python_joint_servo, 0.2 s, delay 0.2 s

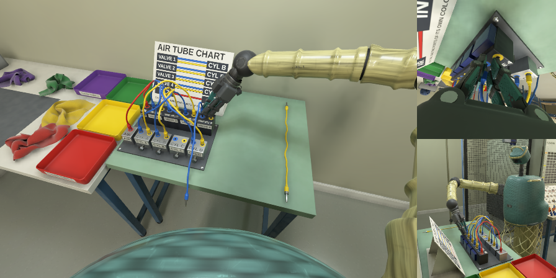R joints 103 37 69 101 126 51 127, 731 14 929, -11 56 -82, -98 -19 0, 12. Torso joints 602. Camera 128 0 1447, 65 1 -76, 2 -100 0
arm.servo_j([1.790, 0.641, 1.213, 1.756, 2.201, 0.891, 2.216])
arm.gripper.move(0.012)
torso.move(0.602)

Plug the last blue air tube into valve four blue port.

arm.servo_j([1.871, 0.575, 1.151, 1.755, 2.114, 0.955, 2.330])
arm.gripper.move(0.027)
